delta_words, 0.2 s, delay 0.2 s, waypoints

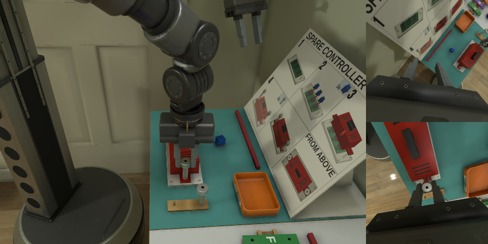R 14 485 498, 0 100 0, 100 0 0, 23. L 193 321 805, 22 90 -38, -86 0 -52, 44. Base. Camera 1354, 1 60 80, 100 -2 0

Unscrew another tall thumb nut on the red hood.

R right 0 ccw 2 open 8 L right 0 B500500500
